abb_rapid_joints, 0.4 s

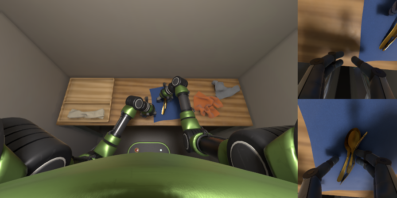R joints -5 6 81 39 -92 82, 481 -118 25, 0 0 -100, 22 -98 0, 40, tips 0 -29 146, 12 28 146, -12 28 147. L joints -28 -11 104 36 -75 114, 356 7 57, 0 0 -100, 1 -100 0, 18, tips 0 18 146, 12 -17 147, -12 -17 146. Torso joints 795. Base. Head 0 66. Camera 93 0 918, 41 0 -91, 0 -100 0
T_ROB_R: MoveAbsJ [-4.8,5.8,80.6,39.4,-91.9,81.7], vmax, fine, tool0;
T_ROB_R: g_MoveTo 40.2;
T_ROB_R: Set_thumb [0.0,-29.2,145.5];
T_ROB_R: Set_index [11.5,27.9,146.4];
T_ROB_R: Set_middle [-11.5,28.4,146.9];
T_ROB_L: MoveAbsJ [-27.6,-11.1,103.9,36.0,-74.7,113.8], vmax, fine, tool0;
T_ROB_L: g_MoveTo 17.7;
T_ROB_L: Set_thumb [0.0,18.0,145.6];
T_ROB_L: Set_index [11.5,-16.7,146.5];
T_ROB_L: Set_middle [-11.5,-16.7,146.3];
Set_torso [795.1];
Set_base [0.0,0.0,0.0];
Set_head [0.0,65.9];

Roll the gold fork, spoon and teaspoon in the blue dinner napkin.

T_ROB_R: MoveAbsJ [-6.2,7.0,80.8,39.1,-94.6,80.6], vmax, fine, tool0;
T_ROB_R: g_MoveTo 40.3;
T_ROB_R: Set_thumb [0.0,-29.4,144.7];
T_ROB_R: Set_index [11.5,27.4,146.0];
T_ROB_R: Set_middle [-11.5,28.6,146.4];
T_ROB_L: Set_thumb [0.0,18.7,145.1];
T_ROB_L: Set_index [11.5,-16.6,146.5];
T_ROB_L: Set_middle [-11.5,-16.7,146.4];
Set_base [0.0,-0.1,0.0];
Set_head [0.1,65.8];
